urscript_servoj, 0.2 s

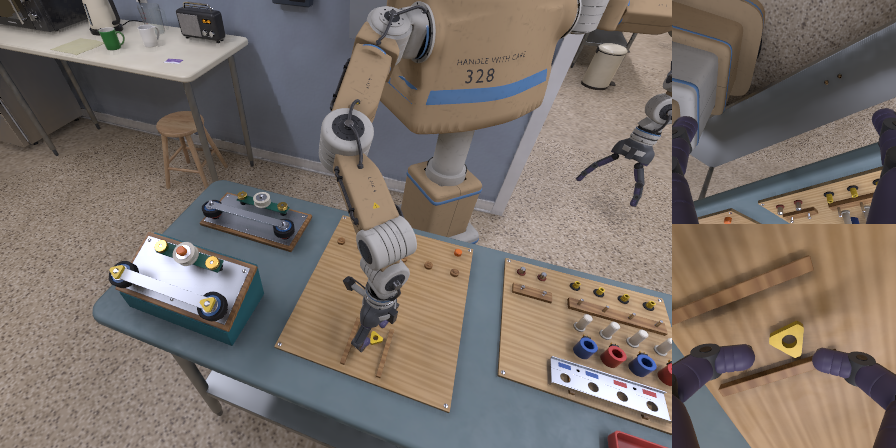R joints 67 44 -87 50 -69 -4 -19, 424 -460 914, 0 0 -100, -42 91 0, 38, tips 0 -28 130, 0 27 130. L joints 91 70 -120 120 -50 -8 -26, 292 341 982, 8 -24 -97, 94 34 0, 126, tips 0 75 146, 0 -74 147. Torso joints 668. Base. Camera 753 -685 1653, -65 26 -71, 37 93 0
servoj([1.1736, 0.7601, -1.5261, 0.8741, -1.2017, -0.0680, -0.3365]) # right
rq_move(178) # right
set_thumb([0.000, -0.028, 0.130]) # right
set_index([0.000, 0.027, 0.130]) # right
servoj([1.5824, 1.2244, -2.0947, 2.0945, -0.8744, -0.1358, -0.4606]) # left
rq_move(0) # left
set_thumb([0.000, 0.075, 0.146]) # left
set_index([0.000, -0.074, 0.147]) # left
set_torso([0.668])
set_base([0.000, 0.000, 0.0000])

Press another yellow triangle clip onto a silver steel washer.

servoj([1.1637, 0.7472, -1.5300, 0.8542, -1.1883, -0.0642, -0.3430]) # right
rq_move(177) # right
set_thumb([0.000, -0.029, 0.130]) # right
set_base([0.000, 0.000, 0.0004])
